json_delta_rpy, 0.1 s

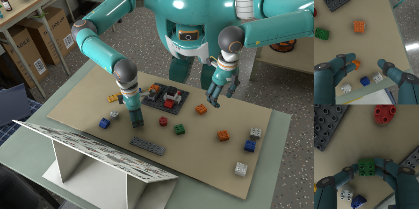R 555 -55 37, 0 0 -100, 80 60 0, 27, tips 0 -23 145, 12 21 146, -12 22 146. L 441 229 127, 0 0 -100, -82 57 0, 44, tips 0 31 146, 12 -30 147, -12 -30 147. Base. Camera 1056 305 784, -59 -31 -75, -38 92 -8

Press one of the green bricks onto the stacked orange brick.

{"right": {"position": {"x": 0.0, "y": 0.0, "z": 3.5}, "grip": 0.10}}
